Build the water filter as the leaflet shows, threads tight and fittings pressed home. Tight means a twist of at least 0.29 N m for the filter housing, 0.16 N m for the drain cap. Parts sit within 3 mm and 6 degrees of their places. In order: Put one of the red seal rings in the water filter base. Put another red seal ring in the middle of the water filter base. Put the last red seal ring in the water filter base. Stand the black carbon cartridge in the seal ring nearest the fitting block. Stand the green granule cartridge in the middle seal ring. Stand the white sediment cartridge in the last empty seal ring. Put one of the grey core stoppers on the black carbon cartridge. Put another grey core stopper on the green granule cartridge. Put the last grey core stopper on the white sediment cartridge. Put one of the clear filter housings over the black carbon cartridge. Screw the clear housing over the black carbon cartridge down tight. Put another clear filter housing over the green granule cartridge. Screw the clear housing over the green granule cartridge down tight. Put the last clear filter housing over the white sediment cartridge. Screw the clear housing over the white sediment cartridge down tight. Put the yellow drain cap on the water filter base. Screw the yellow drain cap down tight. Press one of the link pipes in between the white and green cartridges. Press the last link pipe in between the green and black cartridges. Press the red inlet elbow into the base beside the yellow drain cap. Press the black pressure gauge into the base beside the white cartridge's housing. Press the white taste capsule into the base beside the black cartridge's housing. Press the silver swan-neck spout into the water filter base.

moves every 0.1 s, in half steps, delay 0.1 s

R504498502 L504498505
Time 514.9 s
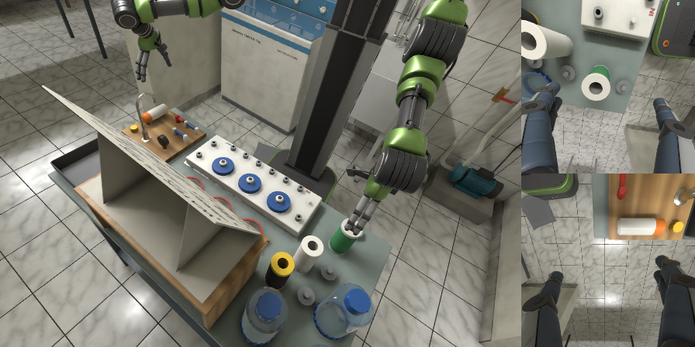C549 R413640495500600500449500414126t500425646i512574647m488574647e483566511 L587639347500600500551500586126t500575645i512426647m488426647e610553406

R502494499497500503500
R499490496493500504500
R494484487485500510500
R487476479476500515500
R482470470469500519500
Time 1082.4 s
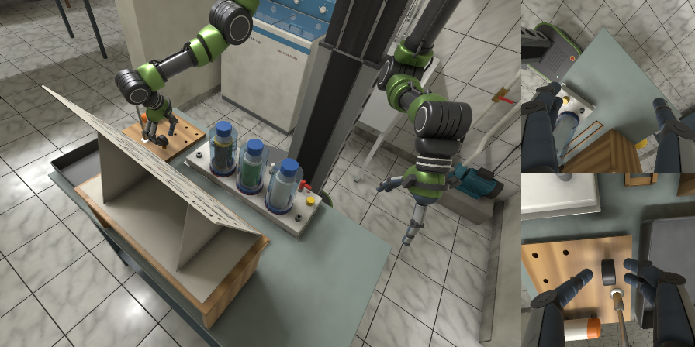C549 R432665428498600498441497419043t500469646i512530647m488530646e489574462 L599623335500600500504500400126t500575645i512427647m488427647e618587434

R492520509
R495516506500500500500
hold
R500504503
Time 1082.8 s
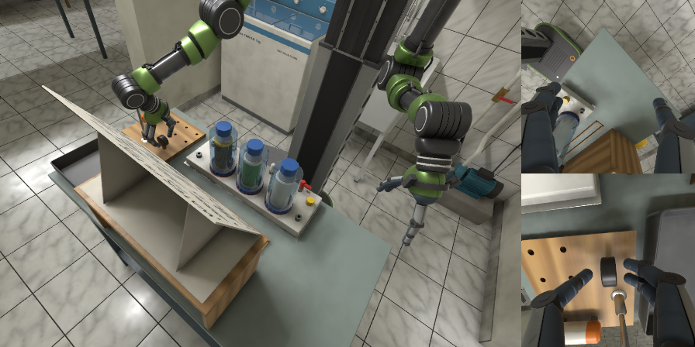C549 R431669429500600500441500419043t500469646i512530647m488530646e482569458 L599623335500600500504500400126t500575645i512427647m488427647e618587434

hold
hold
Rt500505500i500496500m500496500
Ri500495500m500495500
Rt500505500i500495500
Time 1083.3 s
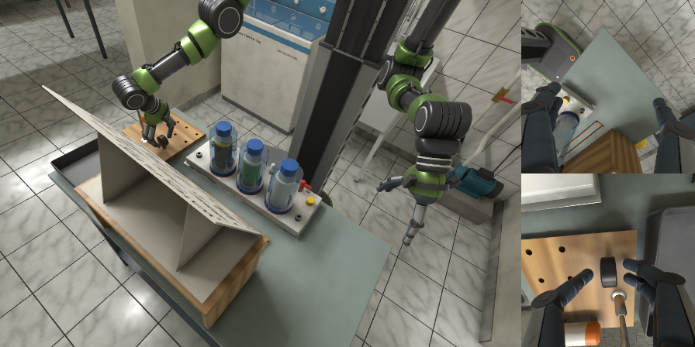C549 R431669429500600500441500419039t500471646i512528647m488528646e481569458 L599623335500600500504500400126t500575645i512427647m488427647e618587434

Rt500505500i500495500m500495500
Rt500505500i500495500m500495500
Rt500505500i500495500m500495500
Rt500505500i500495500m500495500
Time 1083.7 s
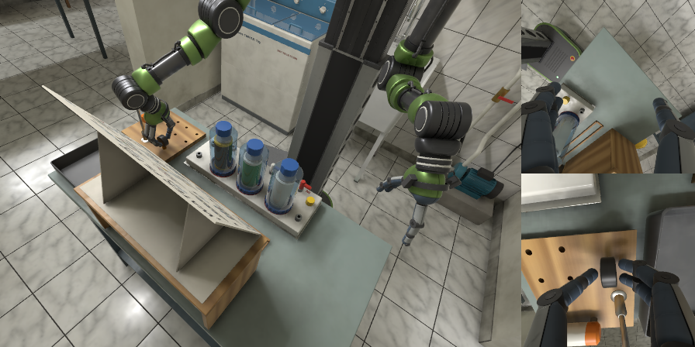C549 R431669429500600500441500419027t500478646i512522647m488522646e481569458 L599623335500600500504500400126t500575645i512427647m488427647e618587434

Rt500505500i500495500m500495500
Rt500505500i500495500m500495500
Rt500505500i500495500m500495500
Rt500501500i500499500m500499500
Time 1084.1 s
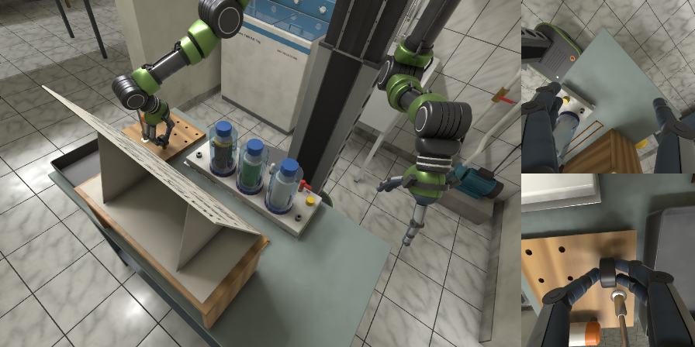C549 R431669429500600500441500419017t500483646i512517647m488517647e481569458 L599623335500600500504500400126t500575645i512427647m488427647e618587434

Rt500509496i500494497m500494497
Rt500516492i500488495m500488495
Rt500521489i500483493m500484493
Rt500520491
Rt500519491
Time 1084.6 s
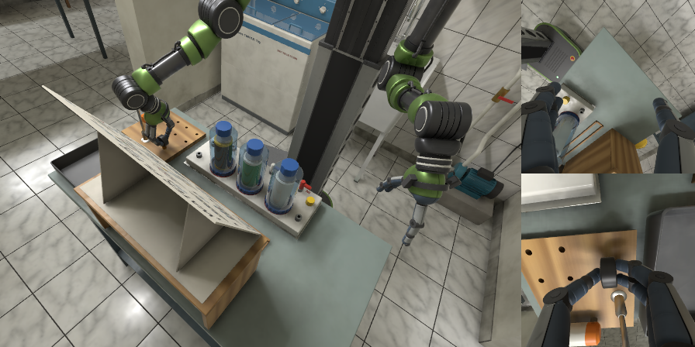C549 R431669429500600500441500419014t500485644i512517646m488517646e481569458 L599623335500600500504500400126t500575645i512427647m488427647e618587434

R503498503
Rm500483493
hold
hold
hold
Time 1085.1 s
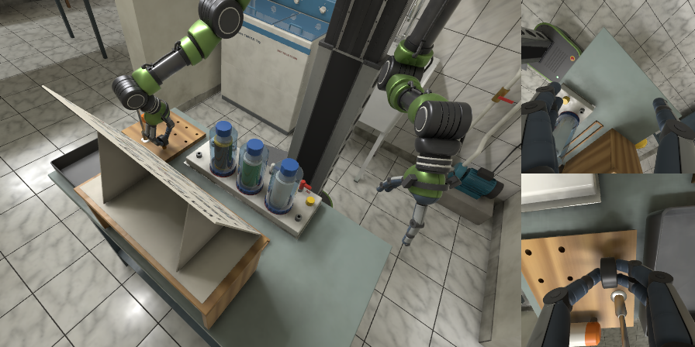C549 R431669429500600500441500419014t500485644i512517646m488517646e481569458 L599623335500600500504500400126t500575645i512427647m488427647e618587434

hold
R504492501
R504486501
R503476503
R504470504
R512470505496500504500
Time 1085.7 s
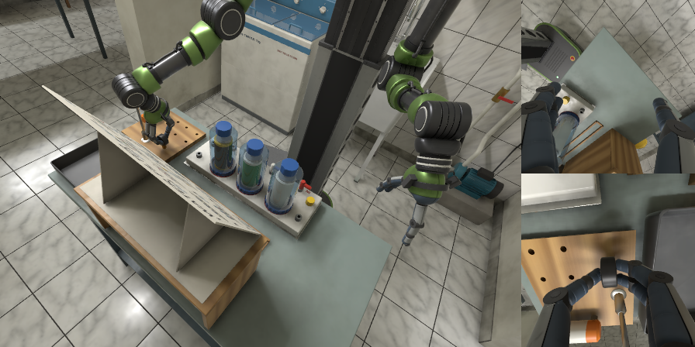C549 R431667429500600500441500419014t500485644i512517646m488517646e483570459 L599623335500600500504500400126t500575645i512427647m488427647e618587434

R522472506490498508500
R539476511485496514500
R552476514480496517500t500518492i500483493
R567476518478496518500
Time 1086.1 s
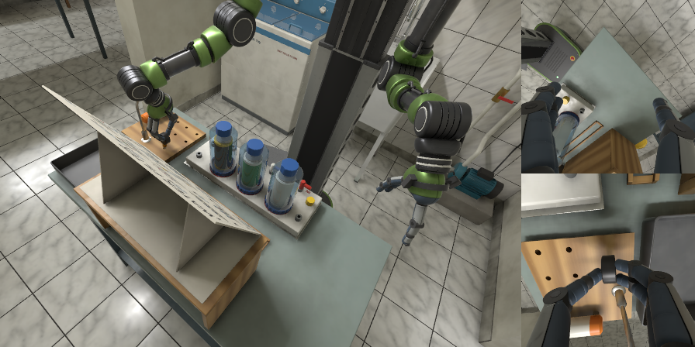C549 R434663430495600495442493419014t500485644i512517646m488517646e491577464 L599623335500600500504500400126t500575645i512427647m488427647e618587434

R579474520478496518500
R593470522478494518500
R606468523480494517500
R614464522481496515500
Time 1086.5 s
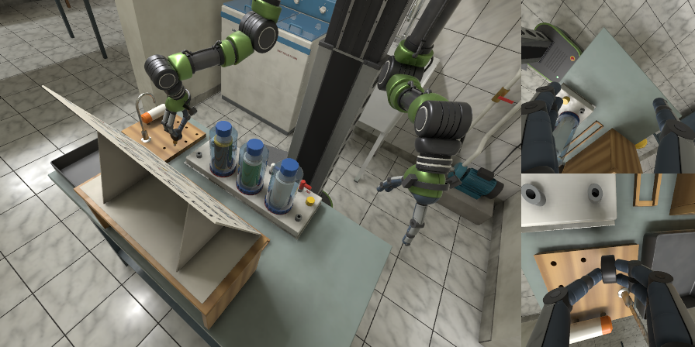C549 R446659433486597483446478419014t500485644i512517646m488517646e510585477 L599623335500600500504500400126t500575645i512427647m488427647e618587434

R621462521482496511500
R627464518485496508500
R628466513488496505500
R629468509489496503500
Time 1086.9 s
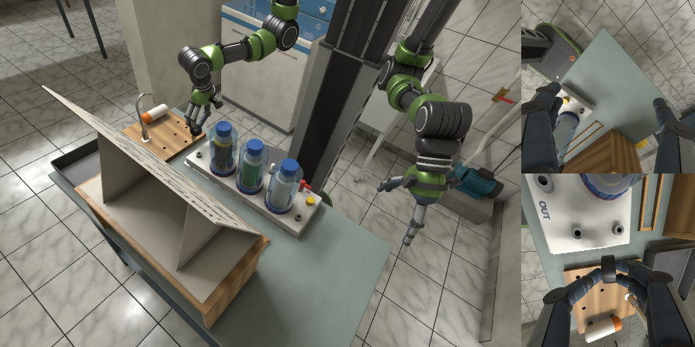C549 R465654435480594474449467420014t500485644i512517646m488517646e529588491 L599623335500600500504500400126t500575645i512427647m488427647e618587434

R629470500490496502500
R628474492493496499500
R628478481493496496500
R624480470
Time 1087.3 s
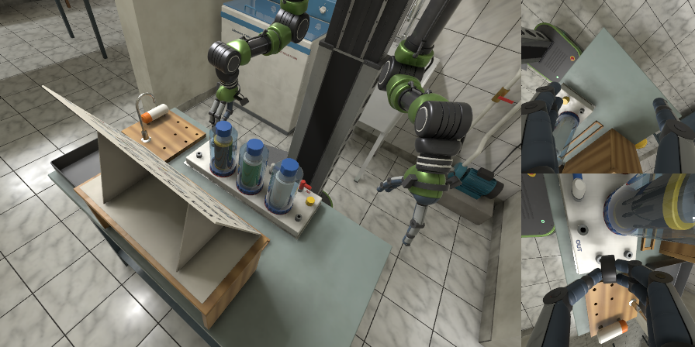C549 R485649435479593469451463421014t500485644i512517646m488517646e540586505 L599623335500600500504500400126t500575645i512427647m488427647e618587434

R623480460494496495500
R619480451494496495500
R618478444494496495500
R615478442494496495500
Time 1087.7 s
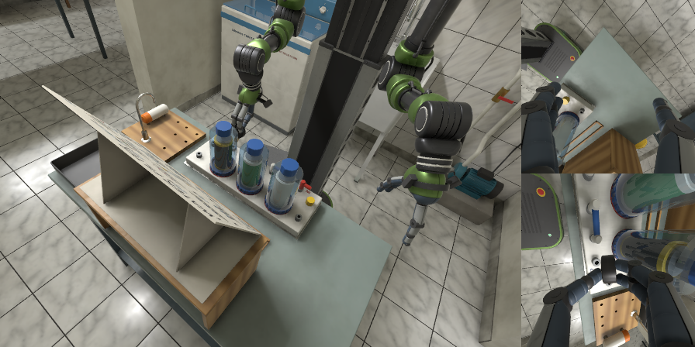C549 R504646428481592466452461421014t500485644i512517646m488517646e538584513 L599623335500600500504500400126t500575645i512427647m488427647e618587434

R613476438494496495500
R613478435494496495500
R613480432497496494500
R612482429498496493500
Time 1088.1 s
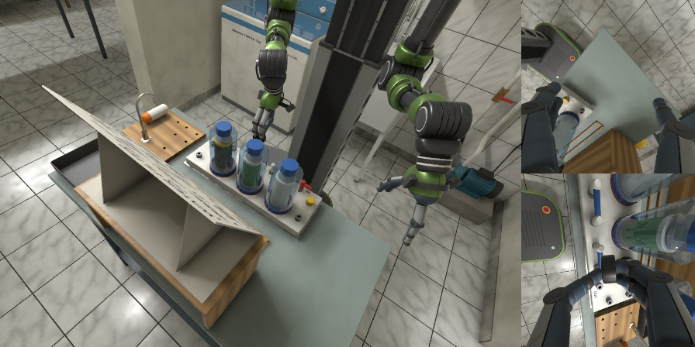C549 R521643418483592463453460422014t500485644i512517646m488517646e530585512 L599623335500600500504500400126t500575645i512427647m488427647e618587434

R612484426
R611486425501498493500
R609488421
R606492418504500493500t500517493i500482493
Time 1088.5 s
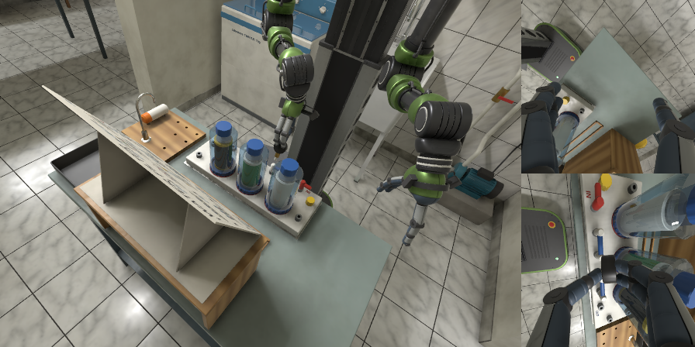C549 R538640407486592463453461421014t500485644i512517646m488516646e527587501 L599623335500600500504500400126t500575645i512427647m488427647e618587434

R602494414505500494500
R596494409508502494500
R590494403511502494500
R575498396514504494500
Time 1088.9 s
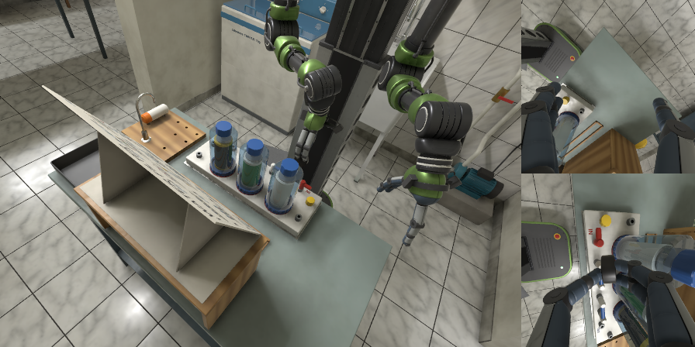C549 R554640393488593466451465420014t500485645i512516646m488516646e529588484 L599623335500600500504500400126t500575645i512427647m488427647e618587434

R561502388518504492500
R535506386522504490500
R511508389525506490500
R485508403525506490500
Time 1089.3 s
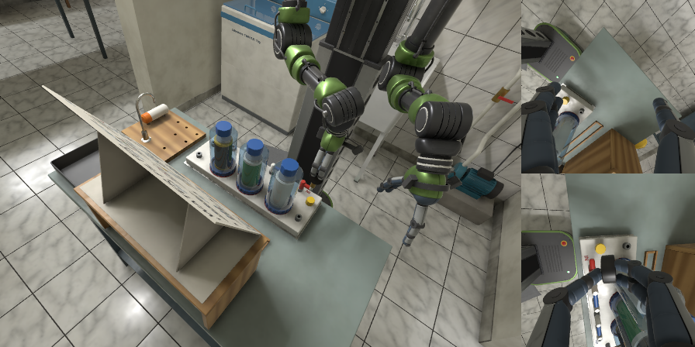C549 R563641376491597477448475418014t500485645i512516646m488516646e536583461 L599623335500600500504500400126t500575645i512427647m488427647e618587434

R469508421525506490500
R460506440522506490500
R458504454518506492500
R460504464515504492500
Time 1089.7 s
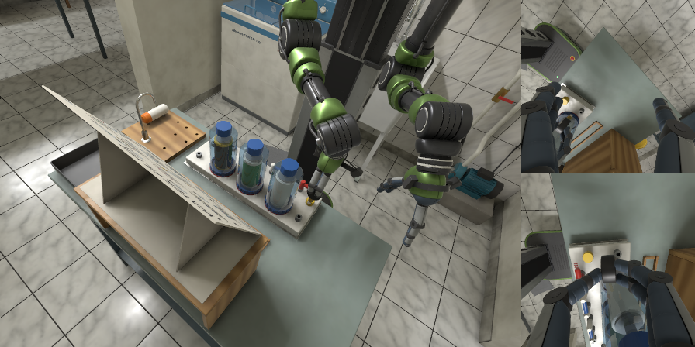C549 R559643363496599490445490417014t500485645i512516646m488516646e537573440 L599623334500600500504500400126t500575645i512427647m488427647e618587434

R465504471514504494500
R473502479510504495500
R480500487
R488500495504502498500
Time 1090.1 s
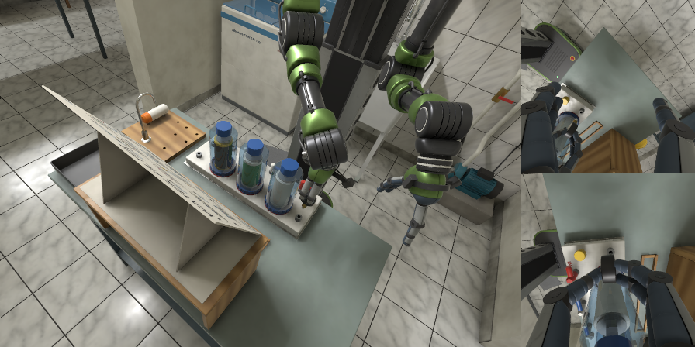C549 R554644358499600498442497418014t500485645i512516646m488516646e535565429 L599623335500600500504500400126t500575645i512427647m488427647e618587434

R493498499
hold
hold
hold
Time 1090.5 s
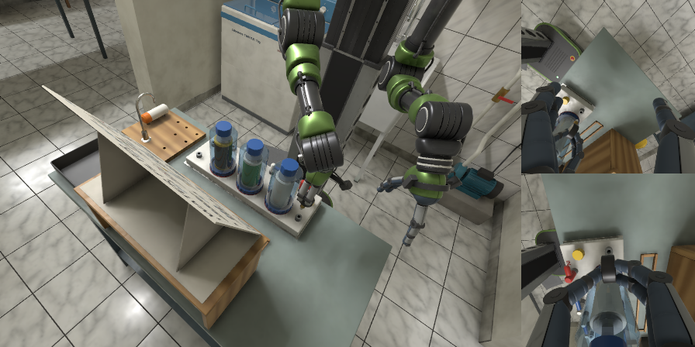C549 R553644358500600499442499419014t500485645i512516646m488516646e534563426 L599623335500600500504500400126t500575645i512427647m488427647e618587434

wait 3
R497498503
hold
hold
R499504504 L500504503
R500516503e500518500 L500516503e499518499
R500534503e500536500 L500536503e499538499
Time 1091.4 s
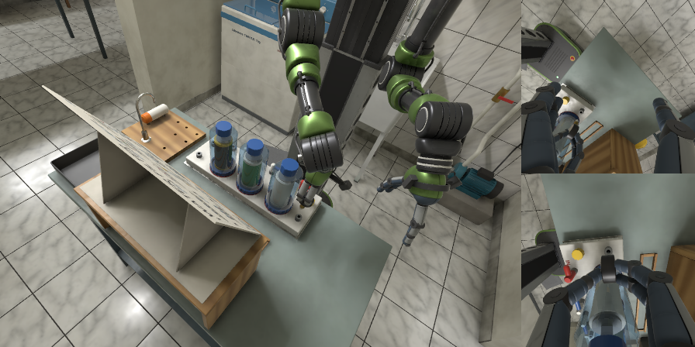C549 R553644357500600499442499419014t500485645i512516646m488516646e534563426 L599623335500600500504500400126t500575645i512427647m488427647e618587434

R500550503e500554500 L500550503e500554497
R500554503e500558500 L500554503e500558497
R500548503e500550500 L499546501e500550497
R500530503 L500530503
